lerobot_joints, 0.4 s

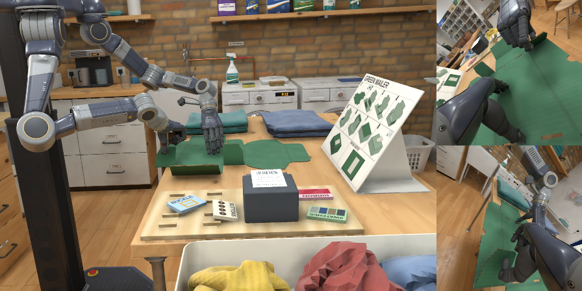R joints 79 30 -106 100 63 -55 -49, 390 -58 904, 8 19 -98, 37 91 21, 25, tips 18 19 106, 16 75 107, 6 43 74, -10 40 66, -21 39 60. L joints 33 49 -81 65 83 -56 -61, 507 55 874, 2 -4 -100, -17 98 -4, 96, tips 15 15 122, 21 -106 124, 4 -106 125, -13 -107 122, -28 -104 102. Torso joints 695. Base. Camera 627 -1327 1283, -6 96 -28, 100 5 -5
{"right_j1.pos": 78.9, "right_j2.pos": 29.6, "right_j3.pos": -105.6, "right_j4.pos": 100.4, "right_j5.pos": 63.2, "right_j6.pos": -54.7, "right_j7.pos": -49.3, "right_grip.pos": 26, "right_thumb_x.pos": 17.6, "right_thumb_y.pos": 18.9, "right_thumb_z.pos": 105.9, "right_index_x.pos": 16.3, "right_index_y.pos": 74.6, "right_index_z.pos": 107.3, "right_middle_x.pos": 6.0, "right_middle_y.pos": 43.3, "right_middle_z.pos": 74.4, "right_ring_x.pos": -9.7, "right_ring_y.pos": 40.3, "right_ring_z.pos": 66.3, "right_little_x.pos": -21.5, "right_little_y.pos": 39.2, "right_little_z.pos": 59.5, "left_j1.pos": 33.2, "left_j2.pos": 48.5, "left_j3.pos": -80.8, "left_j4.pos": 65.2, "left_j5.pos": 82.6, "left_j6.pos": -56.3, "left_j7.pos": -61.4, "left_grip.pos": 100, "left_thumb_x.pos": 14.9, "left_thumb_y.pos": 14.6, "left_thumb_z.pos": 121.7, "left_index_x.pos": 21.1, "left_index_y.pos": -105.7, "left_index_z.pos": 124.2, "left_middle_x.pos": 4.1, "left_middle_y.pos": -105.9, "left_middle_z.pos": 125.2, "left_ring_x.pos": -12.5, "left_ring_y.pos": -106.9, "left_ring_z.pos": 121.5, "left_little_x.pos": -28.1, "left_little_y.pos": -104.4, "left_little_z.pos": 102.2, "t1.pos": 694.7, "forward.pos": 0.0, "left.pos": 0.0, "turn_left.pos": 0.0}

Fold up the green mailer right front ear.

{"right_j1.pos": 79.2, "right_j2.pos": 30.5, "right_j3.pos": -104.2, "right_j4.pos": 103.3, "right_j5.pos": 64.3, "right_j6.pos": -56.3, "right_j7.pos": -47.7, "right_grip.pos": 26, "right_thumb_x.pos": 17.9, "right_thumb_y.pos": 18.8, "right_thumb_z.pos": 106.9, "right_index_x.pos": 16.0, "right_index_y.pos": 74.9, "right_index_z.pos": 108.1, "right_middle_x.pos": 6.0, "right_middle_y.pos": 43.3, "right_middle_z.pos": 74.5, "right_ring_x.pos": -9.7, "right_ring_y.pos": 40.4, "right_ring_z.pos": 66.5, "right_little_x.pos": -21.3, "right_little_y.pos": 39.2, "right_little_z.pos": 59.8, "left_j1.pos": 33.6, "left_j2.pos": 49.8, "left_j3.pos": -80.5, "left_j4.pos": 67.6, "left_j5.pos": 81.7, "left_j6.pos": -58.6, "left_j7.pos": -58.1, "left_grip.pos": 100, "left_thumb_x.pos": 18.9, "left_thumb_y.pos": 8.5, "left_thumb_z.pos": 122.8, "left_index_x.pos": 21.1, "left_index_y.pos": -105.7, "left_index_z.pos": 124.2, "left_middle_x.pos": 1.6, "left_middle_y.pos": -105.1, "left_middle_z.pos": 127.1, "left_ring_x.pos": -12.6, "left_ring_y.pos": -106.9, "left_ring_z.pos": 121.5, "left_little_x.pos": -28.2, "left_little_y.pos": -104.4, "left_little_z.pos": 102.2, "t1.pos": 694.0, "forward.pos": 0.0, "left.pos": 0.0, "turn_left.pos": 0.0}
